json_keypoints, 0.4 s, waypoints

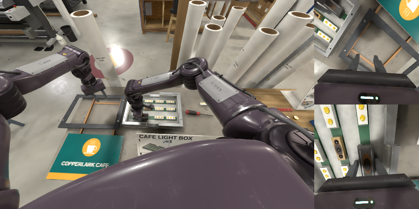R 476 -6 908, 0 0 -100, -94 34 0, 49. L 606 202 1037, -10 -3 -99, -25 97 0, 42. Base. Head -17 57. Camera 125 -19 1581, 51 -16 -84, -30 -96 0
{"right": {"points": [476.2, -6.3, 1028.4, 508.2, -18.1, 908.3, 443.4, 5.3, 908.5]}, "left": {"points": [618.5, 205.4, 1156.0, 598.6, 232.4, 1036.6, 614.0, 171.9, 1036.7]}, "base": [0.0, 0.0, 0.000], "head": [-0.300, 0.998]}

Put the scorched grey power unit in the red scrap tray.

{"right": {"points": [476.1, -6.9, 1028.6, 489.3, -11.3, 908.5, 462.2, -1.5, 908.7]}, "left": {"points": [618.5, 205.3, 1156.1, 598.6, 232.3, 1036.7, 614.0, 171.8, 1036.8]}, "base": [-0.1, 0.2, 0.000]}
